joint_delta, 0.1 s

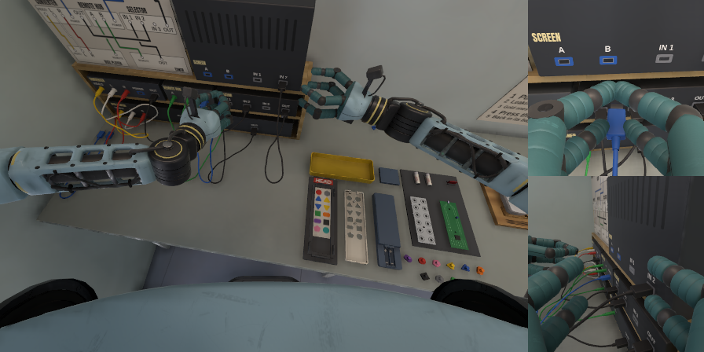R joints 49 62 -66 102 3 29 155, 544 -106 1081, 44 90 5, 90 -44 0, 49, tips 19 -33 131, 19 33 131, -19 33 131, -19 -33 131. L joints 73 56 -100 129 -16 -60 -172, 544 114 1038, 95 -25 -21, -25 -97 0, 0, tips 19 4 129, 19 -5 130, -19 -13 131, -19 14 131. Torso joints 731. Base. Head 0 60. Camera 120 0 1414, 49 0 -87, 0 -100 0

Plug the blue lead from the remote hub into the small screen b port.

R498500500500500501498501t500500500i500499500m500500500r500500500 L625414472434685441478501t500481489i500530478m500536476r500465478 T501 B500500500
